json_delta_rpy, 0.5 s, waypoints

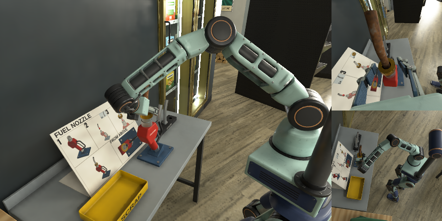R 519 276 288, 49 -65 -58, -80 -60 1, 73. Camera -152 719 720, 68 -56 -47, -64 -77 0

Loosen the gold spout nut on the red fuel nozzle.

{"arm": {"position": {"x": 0.6, "y": 3.0, "z": -3.4}, "rotation": {"roll": 0.0, "pitch": 0.1, "yaw": -10.8}}}
